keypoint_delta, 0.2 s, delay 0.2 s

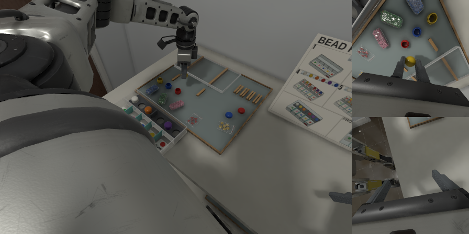R 310 398 40, -35 86 36, 71 0 70, 110. L 34 443 564, 1 100 0, 10 0 100, 27. Base. Head 50 53. Camera 1341, 0 80 61, 100 0 0

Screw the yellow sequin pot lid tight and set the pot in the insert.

R500501500 L417502541488499472511499527
